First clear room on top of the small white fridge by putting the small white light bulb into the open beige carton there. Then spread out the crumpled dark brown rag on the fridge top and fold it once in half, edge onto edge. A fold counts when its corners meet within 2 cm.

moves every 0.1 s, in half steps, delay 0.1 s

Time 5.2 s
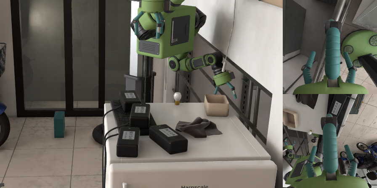C518 R510578673500600500437500422102e548534730 L618683807537588470437500422102e554653876

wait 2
R496502500501500502500
R489504500501500504500
R480506499501502508500
R474510500503502512500e507516486
R466512501504502516500e511524480
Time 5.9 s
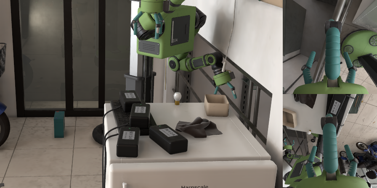C518 R509578673498600501437499422102e548534730 L618683807537588470437500422102e554653876

R458514502506502519500e513532473
R447512502504504522500e512536471
R439512505506504526500e513540467
R432510508508504531500e514546464
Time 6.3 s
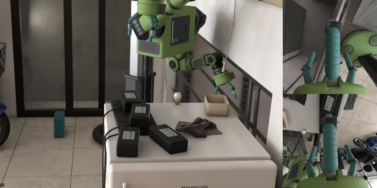C518 R502580673489599503436495423102e550539726 L618683807537588470437500422102e554653876

R427506512512504534500e515554462
R422502516513504538500e514562460
R420494521515504542500e513568458
R417484525516504545500e514574460
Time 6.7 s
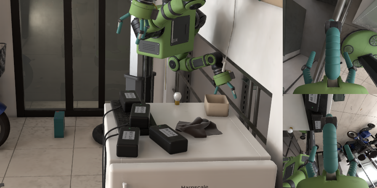C518 R489582675468594510436486424102e553550718 L618683807537588470437500422102e554653876

R419474530518504549500e511582459
R423462533520504555500e507588458
R429450537523504558500e503596460
R440436539526504561500e500604463
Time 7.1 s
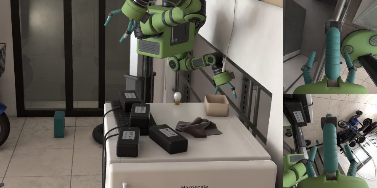C518 R475577680444580520440476424102e554563711 L618683807537588470437500422102e554653876

R453424543529504562500e495608465
R470412542531504565500e489616468
R489402541534504568500e483620473
R512396540535506570500e476624477
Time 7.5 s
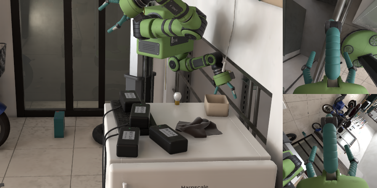C518 R468566686423556530447470421102e553577707 L618683807537588470437500422102e554653876

R536394537537508571500e467626483
R563394533539510575500e458626487
R591398528541512576500e450628494
R617410524542514578500e442626500
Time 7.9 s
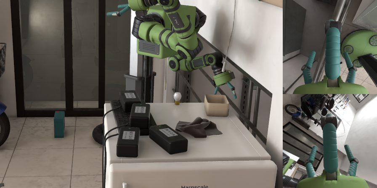C518 R472549693410514541457467416102e549597704 L618683807537588470437500422102e554653876

R644426520540516579500e434624507
R664448516540516579500e425620513
R685472516539518581500e417614518
R704500524534528579500e403598515
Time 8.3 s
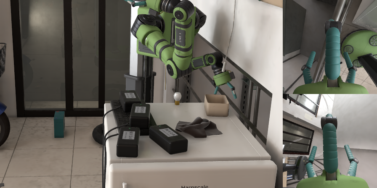C518 R497535697421459545465470411102e536622705 L618683807537588470437500422102e554653876

R710526541518542571500e391564496
R701554555499554556500e384524475
R681586563482560546500e383494461
R649612572464564534500e383472456
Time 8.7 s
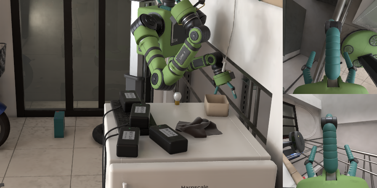C518 R532539703454429553458465416102e518630704 L618683807537588470437500422102e554653876

R601618602435568515500e387446450
R554616636401568490500e398416444
R518618648376560470500e407396445
R504634628365546459500e417390454
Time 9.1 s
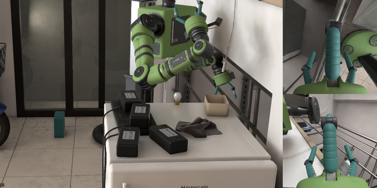C518 R548556717483445582439441447102e505624698 L618683807537588470437500422102e554653876

R506650597370528455500e436398465
R516654571386508457500e466416475
R522648554403492461500e488434481
R521638541418480466500e507444484
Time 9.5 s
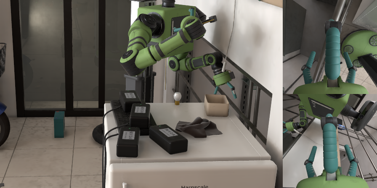C518 R550582738497522598417444510102e493605691 L618683807537588470437500422102e554653876

R513630527425474468500e510450487
R503622514431470467500e512454491
R498612501436466470500e505456491
R494602490441464472500e501458493
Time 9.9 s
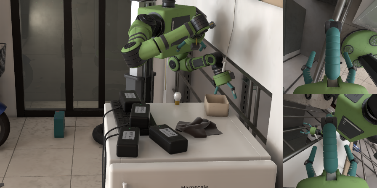C518 R553601742492557582408464516102e495600689 L618683807537588470437500422102e554653876

R490592480445462475500e502460495
R488582475450462477500e499464496
R486572471453460480500e499468496
R485562469458462482500e499472498
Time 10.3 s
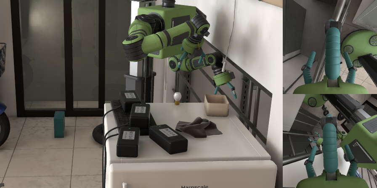C518 R551619740487583554401483502102e495592688 L618683807537588470437500422102e554653876

R485554469461462483500e495474498
R487546468466466486500e498476501
R488538470470468489500e493476499
R489532472475470491500e496480500
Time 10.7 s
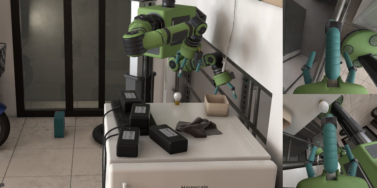C518 R549628735486593534402490485102e494589688 L618683807537588470437500422102e554653876

R490526476478474494500e497482499
R491522478481476495500e498486501
R493516481483480496500e498488501
R494512485488484496500e498492501
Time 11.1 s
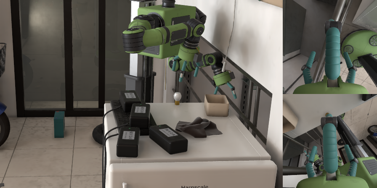C518 R547633731486597519405492471102e494586688 L618683807537588470437500422102e554653876

R496508489490488497500e498492501
hold
R499502496
hold
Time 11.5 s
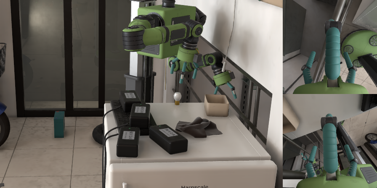C518 R546634729486598511407491464102e494584688 L618683807537588470437500422102e554653876

hold
R496526500500500500479
R492550501500500500462
R488568503
R488564503
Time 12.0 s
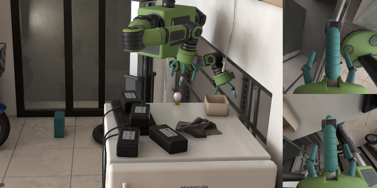C518 R546638728486598511407491464087e493586688 L618683808537588470437500422102e554653876

R491544504
R494522502
hold
hold
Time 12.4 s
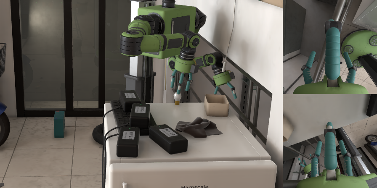C518 R544646729486598511407491463064e491589688 L618683807537588470437500422102e554653876

R499522503
R495544504
R492562507
R490560506
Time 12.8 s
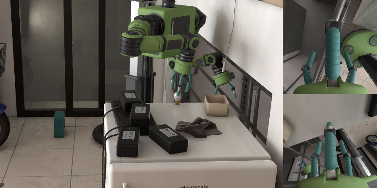C518 R544649729486598511407491464064e491590688 L618683807537588470437500422102e554653876

R493542505
hold
hold
R500500500500500500461
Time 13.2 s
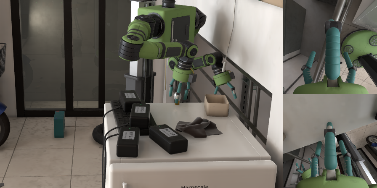C518 R543657730486598511407491463064e491594689 L618683807537588470437500422102e554653876

hold
hold
R500500500
hold
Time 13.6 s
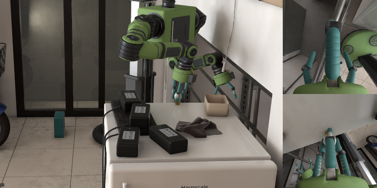C518 R543657730486598511407491464031e490594689 L618683807537588470437500422102e554653876

hold
R500500500500500500493
R500500500500500500504
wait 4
R502476499499500498500
R505448496499500496500
R509414494496500495500
R513396490496500495500e505450496
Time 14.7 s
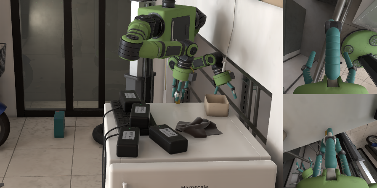C518 R543654730487599511407492464031e490593689 L618683807537588470437500422102e554653876

R537402481497504497500e528454495
R565422468498508501500
R592454455499514503500
R607480449500516504500
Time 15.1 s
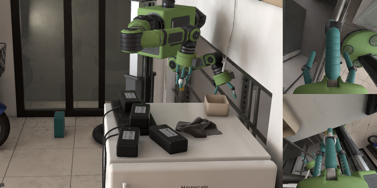C518 R548638727490599509406493465031e493586688 L618683808538588470437500422102e554653876

R613496444500518504500
R613500444500518504500
R611500445499518503500
R607502449499516503500
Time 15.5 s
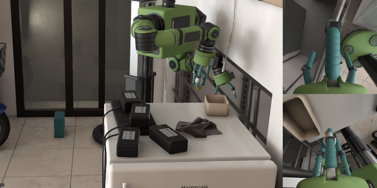C518 R566635718487599511404490475031e508585687 L618683807537588470437500422102e554653876

R585514459498512501500e569500511
R560524472498508501500e549502510
R532522483
R514512492497502499500
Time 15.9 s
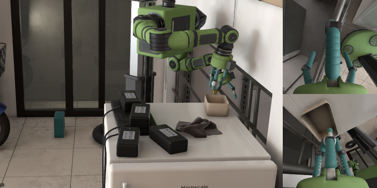C518 R582637711486598511402488483031e522586690 L618683807537588470437500422102e554653876

R503504497
hold
hold
R500522500
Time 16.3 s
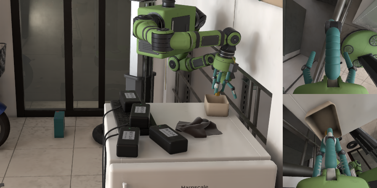C518 R583638710487599511402488483031e522586690 L618683807537588470437500422102e554653876

R500544500
R498566501
R500570500
R500562500
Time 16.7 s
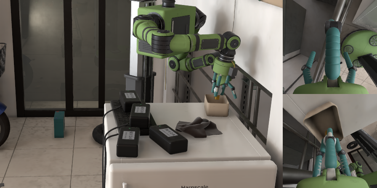C518 R583644710486598511402488483031e522588690 L618683807537588470437500422102e554653876

R500550500
R500540500
R500532500500500500513
R500522500
